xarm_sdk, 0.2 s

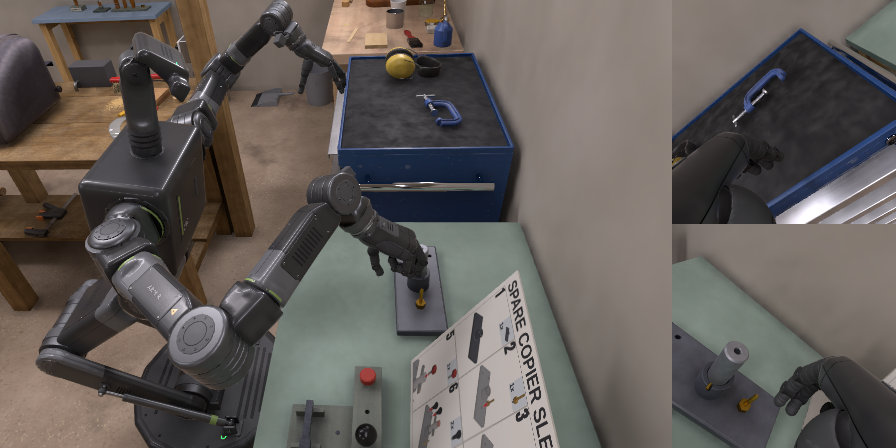R 570 -201 964, 1 0 -100, 100 1 1, 42, tips 15 18 124, 23 76 126, 6 75 125, -10 41 65, -21 39 60. L 392 429 1059, 0 0 -100, -100 0 0, 96, tips 15 12 123, 21 -106 124, 4 -106 125, -13 -107 122, -28 -104 102. Base. Camera 520 -846 1617, -7 77 -64, 100 4 -6
right.set_servo_cartesian([570.5, -200.9, 964.2, 179.3, 0.0, 90.5])
right.set_gripper_position(373)
right.move_thumb(15.0, 18.2, 124.2)
right.move_index(23.4, 75.6, 125.5)
right.move_middle(6.2, 74.9, 125.4)
right.move_ring(-10.0, 40.7, 65.4)
right.move_little(-21.0, 38.8, 59.8)
left.set_servo_cartesian([392.3, 429.0, 1059.0, 179.9, -0.1, -90.0])
left.set_gripper_position(850)
left.move_thumb(15.1, 12.0, 123.1)
left.move_index(21.1, -105.6, 124.2)
left.move_middle(4.0, -106.2, 125.3)
left.move_ring(-12.6, -106.9, 121.5)
left.move_little(-28.2, -104.4, 102.2)
base.move(0.0, 0.0, 0.0)

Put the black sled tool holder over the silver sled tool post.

right.set_servo_cartesian([559.2, -215.5, 962.9, 179.6, -0.2, 91.8])
right.set_gripper_position(374)
right.move_thumb(14.5, 17.4, 124.8)
right.move_middle(6.2, 75.4, 125.1)
right.move_ring(-10.0, 40.7, 65.5)
right.move_little(-20.7, 38.8, 59.8)
left.set_servo_cartesian([392.6, 429.3, 1058.7, 179.9, -0.1, -90.0])
base.move(-0.1, 0.2, 0.0)
